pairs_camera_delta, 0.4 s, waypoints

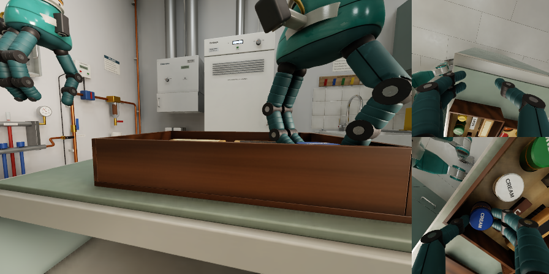R 122 6 170, 2 100 5, -49 -3 87, 36, tips 0 -27 145, 12 26 147, -12 27 147. L -282 -76 283, 0 100 9, 5 -9 99, 51, tips 0 35 146, 12 -33 147, -12 -33 147. Base. Camera 945, 0 -100 -9

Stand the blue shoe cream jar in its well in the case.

R: position x=+0 y=+5 z=+0 grip=-15 thumb thumb_x=+0 thumb_y=+11 thumb_z=-3 index index_x=+0 index_y=-9 index_z=-2 middle middle_x=+0 middle_y=-9 middle_z=-2 | L: grip=+1 thumb thumb_x=+0 thumb_y=+0 thumb_z=+0 index index_x=+0 index_y=+0 index_z=+0 middle middle_x=+0 middle_y=+0 middle_z=+0 | base forward=+0 left=+0 turn_left=+0.0
